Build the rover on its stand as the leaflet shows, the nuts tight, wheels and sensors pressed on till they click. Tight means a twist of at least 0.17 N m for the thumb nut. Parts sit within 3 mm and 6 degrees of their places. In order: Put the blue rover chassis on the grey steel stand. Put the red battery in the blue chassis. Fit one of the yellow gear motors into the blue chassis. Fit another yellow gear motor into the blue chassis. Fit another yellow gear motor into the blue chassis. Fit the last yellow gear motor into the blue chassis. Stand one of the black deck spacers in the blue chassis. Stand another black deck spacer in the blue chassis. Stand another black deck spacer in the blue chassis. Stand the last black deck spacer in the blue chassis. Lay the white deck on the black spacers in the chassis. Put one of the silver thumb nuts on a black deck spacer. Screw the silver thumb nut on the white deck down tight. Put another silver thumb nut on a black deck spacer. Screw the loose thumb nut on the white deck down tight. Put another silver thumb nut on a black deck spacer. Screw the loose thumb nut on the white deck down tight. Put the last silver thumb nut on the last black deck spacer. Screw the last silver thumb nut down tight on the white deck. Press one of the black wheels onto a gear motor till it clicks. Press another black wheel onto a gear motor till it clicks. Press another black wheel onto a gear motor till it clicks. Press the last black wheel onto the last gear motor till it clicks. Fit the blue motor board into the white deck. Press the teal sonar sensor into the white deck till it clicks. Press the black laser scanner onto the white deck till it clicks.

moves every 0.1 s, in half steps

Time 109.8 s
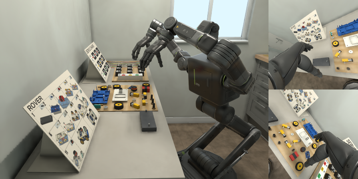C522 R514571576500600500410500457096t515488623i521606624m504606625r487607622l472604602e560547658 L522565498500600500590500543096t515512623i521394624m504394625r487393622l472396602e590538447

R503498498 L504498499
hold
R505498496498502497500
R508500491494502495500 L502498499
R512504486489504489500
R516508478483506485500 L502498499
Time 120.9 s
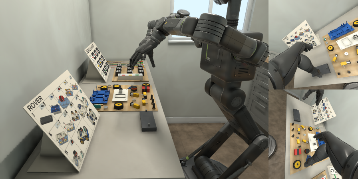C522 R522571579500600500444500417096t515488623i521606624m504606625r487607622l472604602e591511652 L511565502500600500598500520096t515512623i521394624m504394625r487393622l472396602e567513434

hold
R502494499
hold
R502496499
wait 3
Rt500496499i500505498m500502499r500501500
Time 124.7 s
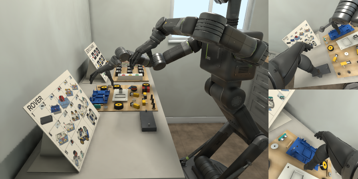C522 R447606540489599502401490494096t515481619i521613620m504613622r487614617l472611598e540580585 L510565502500600500598500520096t515512623i521394624m504394625r487393622l472396602e567512434

R466562501500510477500e476454446
hold
R500508507
R504500505500502500500
hold
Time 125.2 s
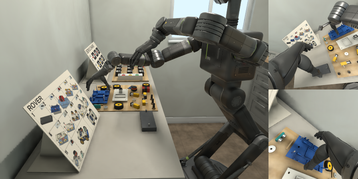C522 R443614540500600502400500499096t515481619i521613620m504613622r487614617l472611598e537574578 L511565502500600500598500520096t515512623i521394624m504394625r487393622l472396602e567512434

hold
R506518501497500500500
R507534502
R508544504
R504538502498498501500
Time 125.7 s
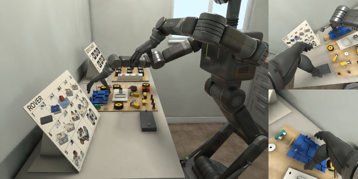C522 R444619540500600501400500499096t515481619i521613620m504613622r487614617l472611598e538576578 L510565502500600500598500520096t515512623i521394624m504394625r487393622l472396602e567513434

R503538500
R503536500t500503502i500498502m500496502r500498502l500497502
R502530499t500505503i500496503m500494503r500496503l500495504
R503526500t500506503i500494504m500494503r500495503l500495504
R503512500t500506502i500492503m500494501r500494502l500496503
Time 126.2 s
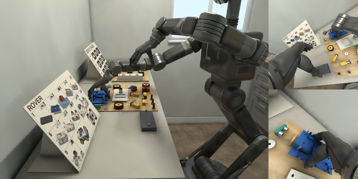C522 R444628540500600500400500498096t515483621i521610623m504608625r487610620l472606601e539579577 L511565502500600500598500520096t515512623i521394624m504394625r487393622l472396602e567513434

Rt500503501i500497501m500494501r500494501l500495503
Rt500507502i500496501m500498500r500493501
R503504500t500517505i500492503m500497501r500497501
Rt500526506i500488504m500494501r500496501
R504500502t501529506i500487504m500493501
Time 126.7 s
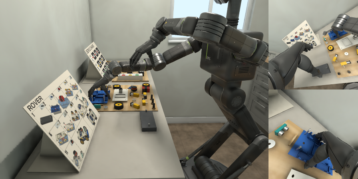C522 R444628540499600500400499498096t515484622i521608623m504606625r487606621l472602604e539579577 L511565502500600500598500520096t515512623i521394624m504394625r487393622l472396602e567513434

R503484500t501528505
R501466502i500486504
R500464500t500526505r500495501
R503478500t499525505m500492501
R506492501
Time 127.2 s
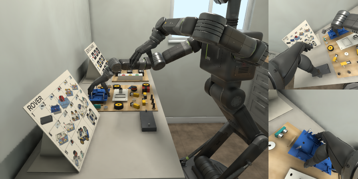C522 R444624540500600500400500498096t516485622i521608623m504607625r487606621l472602604e538578578 L510565502500600500598500520096t515512623i521394624m504394625r487393622l472396602e567513434

hold
hold
R511466514496490511500
R526438523491480522500t498526505r501495501
R554430521489472529500
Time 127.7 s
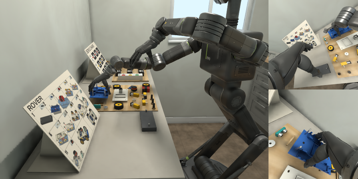C522 R445620542495600499400495494096t516485622i521608623m504607625r487606621l472602604e541582586 L510565501500600500598500520096t515512623i521394624m504394625r487393622l472396602e567513434

R578440500488468530500e552550604
R603454476486468528500e558548589
R616468454490474523500e557546564
R622482436492480516500
R623490428495486509500
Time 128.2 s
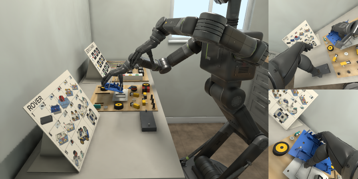C522 R469608536473595485409470472096t515485622i521608623m504607625r487606621l472602604e555594605 L511565502500600500598500520096t515512623i521394624m504394625r487393622l472396602e567513434

R621496424496492505500
R620498423498496501500
R616502421500500497500
R615504416502504493500
R610506410505510486500
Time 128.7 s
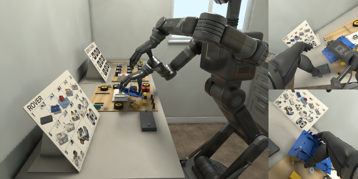C522 R494609519472594483410468470096t515485622i521608623m504607625r487606621l472602604e562605598 L511565502500600500598500520096t515512623i521394624m504394625r487393622l472396602e567513434

R604506405508516481500e503520389
R588510394512522476500e497506361
R569514386515528471500e496490341
R541524393516530468500e486472351
R510526409515528471500e472452385
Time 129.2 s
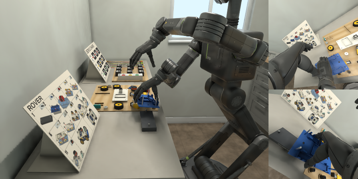C522 R517613492491600495401491487096t515485622i521608623m504607625r487606621l472602604e562605565 L511565502500600500598500520096t515512623i521394624m504394625r487393622l472396602e567513434

R494522444510520480500e472456434
R494508476
Rt498525505i499487504r502495501
hold
hold
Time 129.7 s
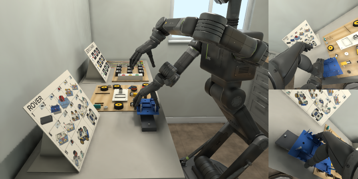C522 R516616484500600500400500496096t514485622i521608623m504606625r488606621l472602604e558599556 L511565502500600500598500520096t515512623i521394624m504394625r487393622l472396602e567513434

hold
hold
R500496503
Rt500525505
R501496504
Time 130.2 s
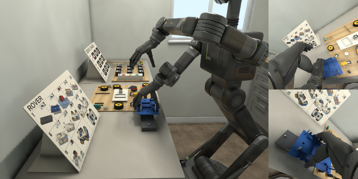C522 R516616484500600500400500496096t514485622i521608623m504606625r488606621l472602604e558600556 L511565501500600500598500520096t515512623i521394624m504394625r487393622l472396602e567513434

hold
hold
hold
R502500476502500499500e486480485
R503502452503500498500t501524505m499493501r501494502e474460470
